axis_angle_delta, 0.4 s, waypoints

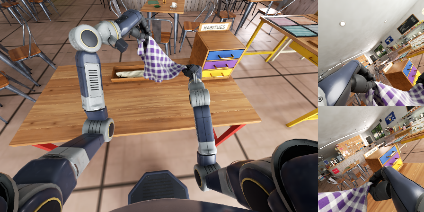R 608 -189 271, 83 44 -34, 51 -85 13, 0, tips 15 47 121, 20 56 124, 4 54 124, -13 52 122, -28 54 109. L 614 -12 445, 49 -55 -67, -49 47 -74, 0, tips 14 -40 125, 22 -51 126, 2 -50 126, -13 -47 121, -28 -49 109. Base. Head -6 54. Camera 106 -7 662, 58 -6 -81, -10 -100 0

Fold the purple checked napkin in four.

right position: -0.4 0.5 2.0; rotation: -0.58 0.17 0.80 11.3; thumb: 0.3 1.9 -1.0; index: -0.1 -1.3 -0.5; middle: 0.1 -0.6 -0.2; ring: 0.0 0.1 0.0; little: 0.0 0.1 0.0
left position: -0.7 3.1 -4.0; rotation: 0.20 0.72 0.66 5.7; thumb: 0.4 -3.4 -1.7; index: -0.3 1.9 -0.9; middle: 0.3 1.0 -0.6; ring: 0.0 0.0 0.0; little: 0.0 -0.1 0.0
base: 0.0 -0.1 0.0
head: 0.6 0.0
